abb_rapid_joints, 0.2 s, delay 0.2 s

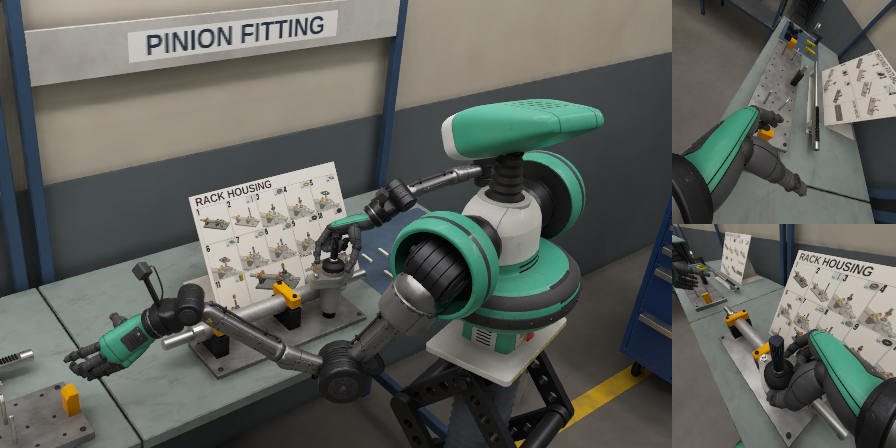R joints 73 46 -83 130 46 -49 88, 372 66 159, -17 57 -80, 95 30 1, 40, tips 16 9 124, 14 84 125, 6 45 68, -10 41 60, -22 40 55. L joints 25 14 40 98 -1 -68 84, 525 608 163, 88 -3 -48, 13 -95 30, 96, tips 15 12 123, 21 -106 124, 4 -106 125, -13 -107 122, -28 -104 102. Torso joints 309. Base. Camera -489 1260 1091, 51 -71 -49, -78 -62 8
T_ROB_R: MoveAbsJ [73.5,46.0,-83.3,130.1,45.9,-49.0,88.1], vmax, fine, tool0;
T_ROB_R: g_MoveTo 40.5;
T_ROB_R: Set_thumb [15.8,8.8,124.0];
T_ROB_R: Set_index [14.1,84.0,125.1];
T_ROB_R: Set_middle [6.3,44.6,68.1];
T_ROB_R: Set_ring [-10.0,40.9,59.6];
T_ROB_R: Set_little [-22.0,40.5,54.9];
T_ROB_L: MoveAbsJ [24.8,14.3,39.8,98.5,-1.3,-68.0,83.8], vmax, fine, tool0;
T_ROB_L: g_MoveTo 96.0;
T_ROB_L: Set_thumb [15.1,12.0,123.1];
T_ROB_L: Set_index [21.1,-105.7,124.2];
T_ROB_L: Set_middle [4.0,-106.2,125.3];
T_ROB_L: Set_ring [-12.5,-106.9,121.6];
T_ROB_L: Set_little [-28.1,-104.4,102.2];
Set_torso [308.8];
Set_base [0.0,0.0,0.0];

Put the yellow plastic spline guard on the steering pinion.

T_ROB_R: MoveAbsJ [73.7,46.2,-83.2,130.3,46.4,-49.0,88.0], vmax, fine, tool0;
T_ROB_R: g_MoveTo 35.4;
T_ROB_R: Set_thumb [14.9,13.6,124.6];
T_ROB_R: Set_index [14.8,79.7,125.7];
T_ROB_R: Set_middle [6.3,44.0,73.6];
T_ROB_R: Set_ring [-9.9,40.4,64.6];
T_ROB_R: Set_little [-21.2,38.7,59.2];
T_ROB_L: Set_index [21.1,-105.6,124.2];
Set_base [-0.1,0.1,0.0];
